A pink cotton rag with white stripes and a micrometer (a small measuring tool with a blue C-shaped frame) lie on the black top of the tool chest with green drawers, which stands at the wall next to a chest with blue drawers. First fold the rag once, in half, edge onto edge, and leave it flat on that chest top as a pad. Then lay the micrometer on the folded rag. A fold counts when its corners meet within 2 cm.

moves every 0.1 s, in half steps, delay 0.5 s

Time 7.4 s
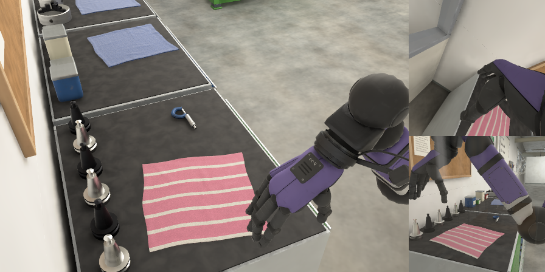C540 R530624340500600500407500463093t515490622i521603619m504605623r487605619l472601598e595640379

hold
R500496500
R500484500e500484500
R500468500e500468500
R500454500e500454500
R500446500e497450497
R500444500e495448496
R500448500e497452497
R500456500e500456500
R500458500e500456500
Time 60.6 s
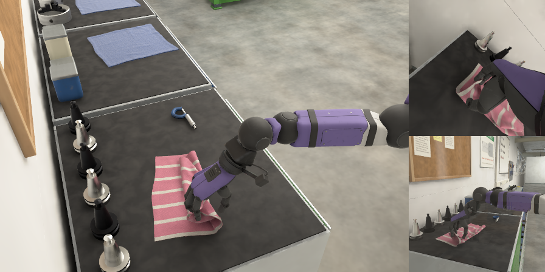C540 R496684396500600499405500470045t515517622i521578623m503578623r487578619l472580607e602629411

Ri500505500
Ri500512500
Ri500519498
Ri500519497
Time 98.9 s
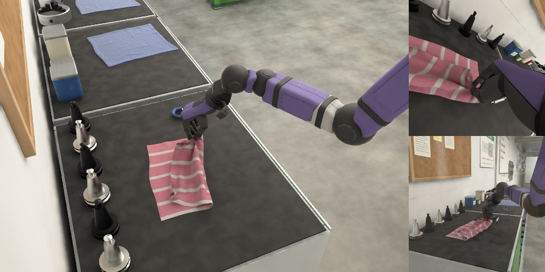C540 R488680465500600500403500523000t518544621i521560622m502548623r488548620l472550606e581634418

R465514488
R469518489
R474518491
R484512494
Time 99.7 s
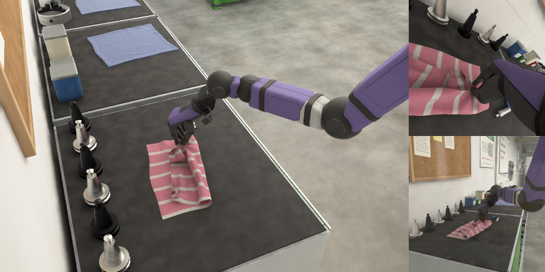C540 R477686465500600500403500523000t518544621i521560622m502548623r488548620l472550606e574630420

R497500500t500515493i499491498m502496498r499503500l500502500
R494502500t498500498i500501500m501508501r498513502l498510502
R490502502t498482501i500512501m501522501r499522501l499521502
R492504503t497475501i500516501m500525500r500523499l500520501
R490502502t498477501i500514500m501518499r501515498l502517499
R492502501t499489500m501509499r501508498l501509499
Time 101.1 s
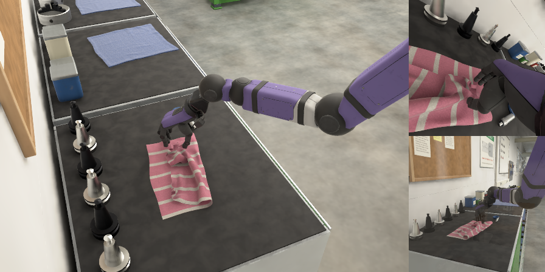C540 R473687465500600500403500523042t515519622i521576623m504576623r487576619l472578607e570628421

hold
hold
R495492503500514500500t500505500i500497500m500495500r500497500l500496501
R493486505500528500500i500496500m500494500r500496500l500495501
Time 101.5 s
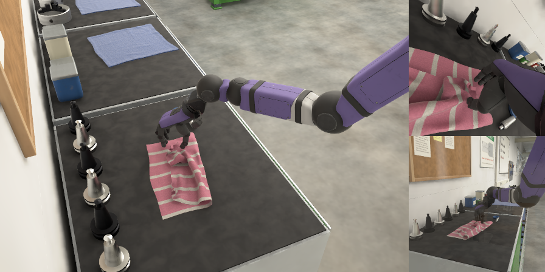C540 R471688465500600500403500524042t515519622i521576623m504576623r487576619l472578607e568627422

R489488504500534500500t500505500m500494500r500496500l500494500
R490498505500534500500t500504500i500496500r500496500
R489504506503534500500
R492510503503532500500i501500500m500498499r500494500l500496500
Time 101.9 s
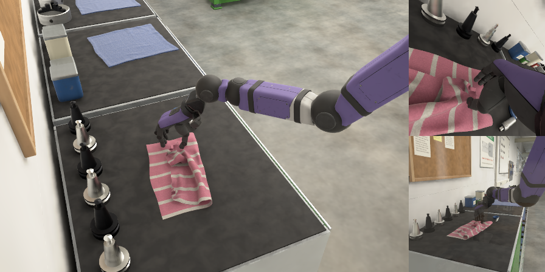C540 R470687466500600500404500526040t515520622i521576623m504575623r487576619l472577607e568627421

R496520502501520498500t501508498i500497500m500496499r500494500l500495500
R499524502t501500500i500499500m500501500r500500501l501500500
R502518501t500498500m500502500r500503500
hold
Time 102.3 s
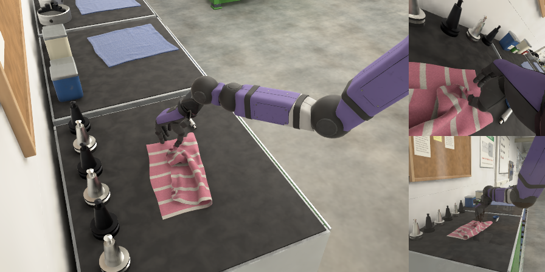C540 R468686467500600499412500548029t515526622i521570623m504569623r487571619l472571607e566628416

Rl500502500
hold
Rt500501500i500501500r500498500l500498500
R501500498t501507499i500497500m500499500r500496500l500496500
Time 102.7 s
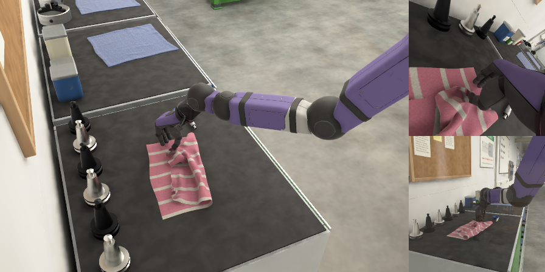C540 R468690467500600500417500556026t515528622i521569623m504569623r487568620l473569607e565627415

R503500497t501515496i500493499m500496499
R505502497t502520493i500489498m500494498r500497500
R507500495t501516494i500491498m500494499r500497500l500497500
R507500495i500494499r500497500
R507500495t500504499i500496499m500497500r500497500l500497500
R505500497m500497500r500497500l500497500
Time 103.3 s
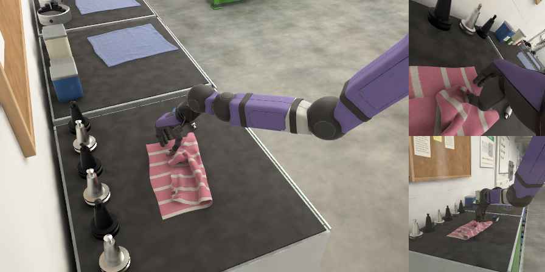C540 R468690467500600500417500556019t516533620i521566623m504568622r487566619l473568607e565627415

Rt500503499i499496499m500497499r500497500l500497500
R501500498t500504499m500497499l500497500
Ri500495499r500498500
Rt501504499i500495499m500498500l500498500
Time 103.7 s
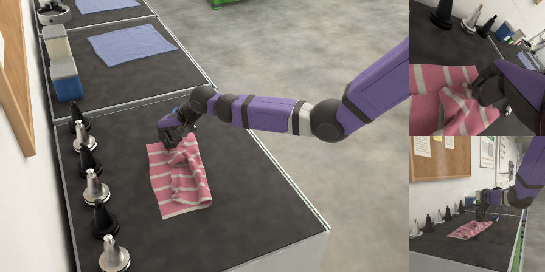C540 R469690466500600500417500556000t517547615i521558621m504562621r487563619l473565607e566628414

Rt501504499i500494499r500498500
Rt501505498m500498500l500498500
Rt501506498i500493498m500498500r500498500
Rt501508497i500491497m500497500r500497500l500497500
Rm500497500r500497500l500497500
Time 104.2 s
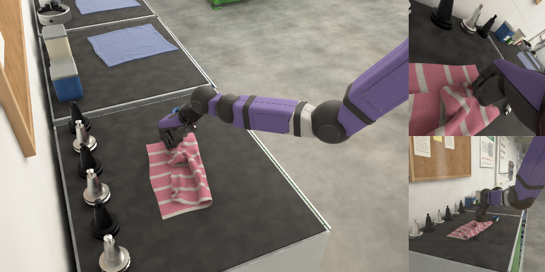C540 R470690466500600500417500556000t516548616i521557621m504558620r487559619l473561607e567629414

Rr500497500
hold
hold
R497492500
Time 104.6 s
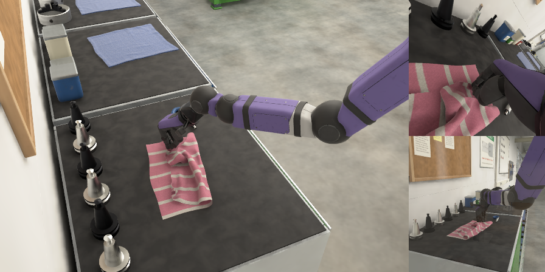C540 R470690466500600500417500556000t516548617i521557622m504556621r487557619l472559607e567629414

R493482502
R485480503
R480486504
R485492503
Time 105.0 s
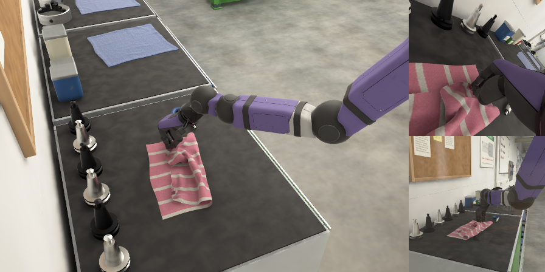C540 R470690466500600500417500556000t516549617i522557621m504555621r487554619l472556607e567629414

hold
Rt499494505i499502501m500499502r500496500l500495499
Rr500498500l500498500
Rt499495504m500498501l500499500
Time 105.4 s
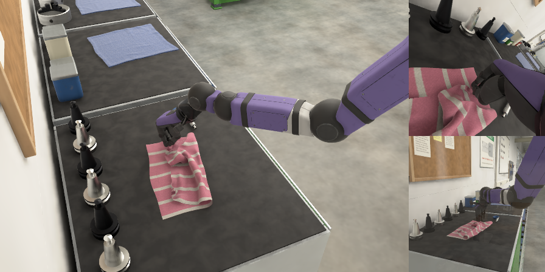C540 R467687466500600500417500556000t516549617i522557621m504555621r487554619l472556607e565628414

Rt500499501i500496499m500497500
Rt500490500i500502500m500508500r500507500l499510501
R503500500503500505500t500482500i500512501m500516500r500517501l500513501
R507498498505500507500m500514500r500516501l500513501
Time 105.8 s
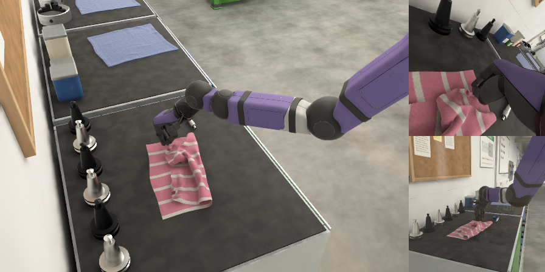C540 R467687466500600500417500556000t515545620i521559622m504554623r487551619l472553607e564627415

R510500498t500489500i500509501m500510500r500509500l501506500
R504496501r500505499l501506500
R504498501l500505500
Rl500504500
Rr500501500
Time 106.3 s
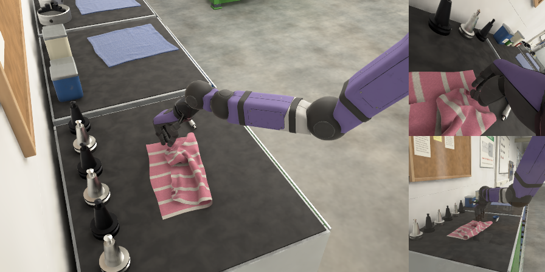C540 R467687466498600501417498556018t515532622i521565623m504564623r487563620l472564608e566628414

hold
R500504500
R500508500
R500512500
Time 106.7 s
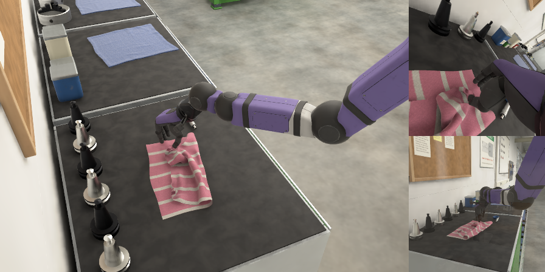C540 R468686466497600502417497556031t515525622i521570623m504570623r487570619l472572608e567629413

R500514500
R500514500
R500512500
R500508500
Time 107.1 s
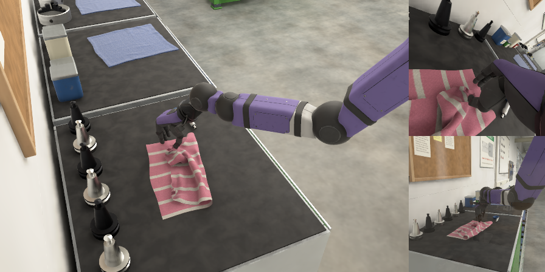C540 R468687466497600502417497556031t515524622i521570623m504571623r487571619l472573608e567629413

hold
R500504500
R500502500
hold
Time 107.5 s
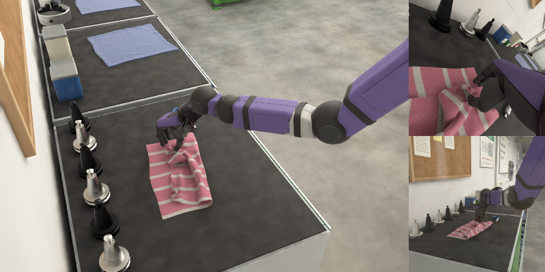C540 R468690466497600502417497556031t515524622i521570623m504571623r487571619l472573608e567629414

hold
R503500500t500501501i500496500m500498500r500499500l500501500
R504500498t500505501i500493500m500495500r500496500l500498500
Rt500505500i500493499m500495500
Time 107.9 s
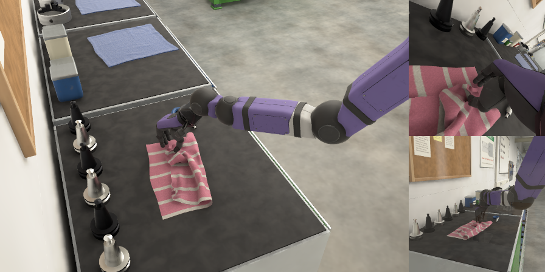C540 R468691466497600502417497556031t515524622i521570623m504571623r487571619l472573608e567629414

R503502497t500506500i500493499m500495500r500496500l500497500
R503502497t500505500i500495499m500495500r500496500l500497500
R505502497t500505500i500498500m500495500r500496500l500497500
R504500498t500505500i500499500m500495500r500496500l500496500
R504500498t500505500i500499500m500495500r500496500l500496500
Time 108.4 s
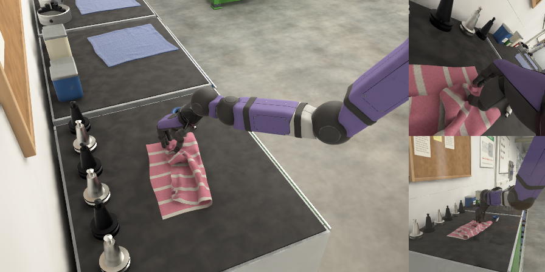C540 R469691466497600502417497556022t515528622i521564623m504566623r487568619l472571608e567629413

Rt500504500i500497499m500495500r500496500l500494500
Rt500505500i500496499m500495500r500496500l500494500
Rt500505500m500495500r500496500l500493500
Rt500505500i500502501m500494500r500496500l500493499
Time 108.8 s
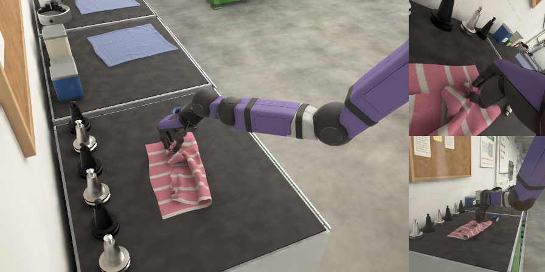C540 R470691465497600502417497556011t515534622i521560622m504560623r487563619l472567608e568630413

Rt500506500m500494500r500496500l500494499
Rt500506499i501500500m500493499r500496500l500496499
Rt500507499i500496499r500496500l500499500
R500502500r500496500
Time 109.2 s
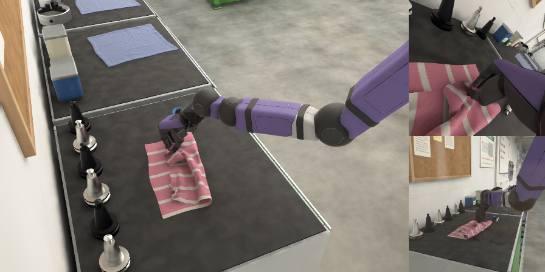C540 R470691465497600502417497556002t515539623i521556621m504555623r487558619l472560608e568630413

Rt499503498r500495500
Rt499502498i500497499l500496499
hold
hold
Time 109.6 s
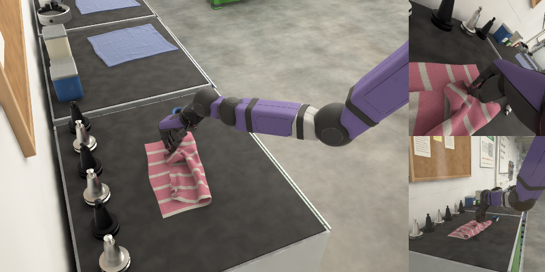C540 R470690465497600502417497556000t516541623i521558622m503551625r487553619l472554607e568630413

Rt499502499i500504501
hold
hold
Rt500507497i500503501m501496498r500502500l501502501
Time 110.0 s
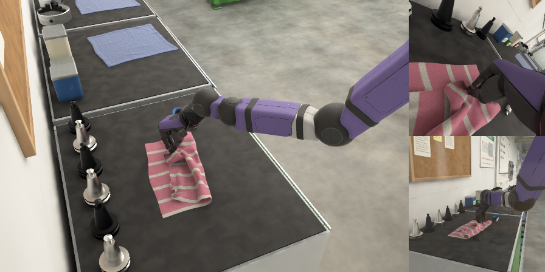C540 R470691465497600502417497556000t516540623i521555621m503550624r487548619l472550606e568630413

Rt501515494i500498500m501494497
Rt502522490i499493498m501492496
Rt501521490i499491498m501491496
Rl500499500
Rm501492496
Rt502525486i499487496m501490494r500499500
